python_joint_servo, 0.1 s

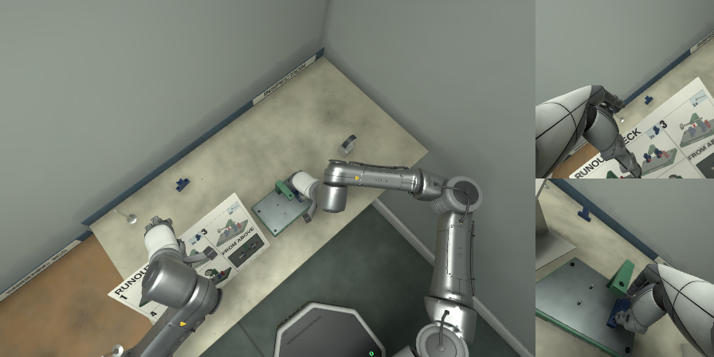R joints 65 70 -57 105 -117 68 -130, 641 -250 65, 0 0 -100, 100 5 0, 8, tips 16 34 133, 17 67 135, 7 48 68, -11 46 60. L joints 85 48 -42 107 66 -106 66, 669 134 320, 0 0 -100, -100 0 0, 104, tips 9 10 133, 25 -112 135, 7 -113 135, -11 -113 131. Torso joints 631. Base. Camera 439 0 1118, 28 -18 -94, -59 -81 -2
right.servo_j([1.143, 1.214, -0.990, 1.828, -2.049, 1.189, -2.261])
right.gripper.move(0.008)
right.move_thumb(0.016, 0.034, 0.133)
right.move_index(0.017, 0.067, 0.135)
right.move_middle(0.007, 0.048, 0.068)
right.move_ring(-0.011, 0.046, 0.060)
left.servo_j([1.477, 0.837, -0.737, 1.870, 1.150, -1.856, 1.152])
left.gripper.move(0.104)
left.move_thumb(0.009, 0.010, 0.133)
left.move_index(0.025, -0.112, 0.135)
left.move_middle(0.007, -0.113, 0.135)
left.move_ring(-0.011, -0.113, 0.131)
torso.move(0.631)
base.move(0.000, 0.000, 0.000)

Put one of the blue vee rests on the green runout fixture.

right.servo_j([1.141, 1.211, -0.993, 1.826, -2.048, 1.190, -2.262])
right.gripper.move(0.000)
right.move_thumb(0.016, 0.032, 0.133)
right.move_index(0.017, 0.068, 0.135)
right.move_ring(-0.011, 0.045, 0.061)
left.servo_j([1.477, 0.836, -0.737, 1.868, 1.150, -1.856, 1.151])
